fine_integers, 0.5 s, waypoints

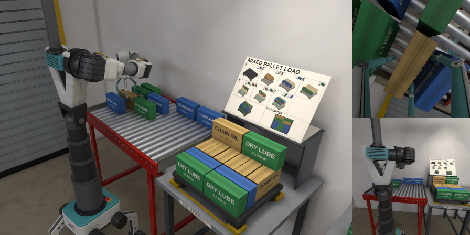R 528 212 895, 1 0 -100, -99 16 -1, 101, tips 0 -58 199, 49 28 199, -49 29 199. Base. Camera -629 -1253 1674, 67 58 -46, 65 -76 0
52826,21179,89471,-20284,23873,-182,10147,0,-5756,19904,4928,2834,19906,-4927,2866,19940,0,0,0

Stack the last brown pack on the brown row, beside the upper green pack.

52856,21173,89478,-20285,23876,-186,7674,0,-3795,20136,4028,2334,19907,-4027,2366,19940,-2,-2,0
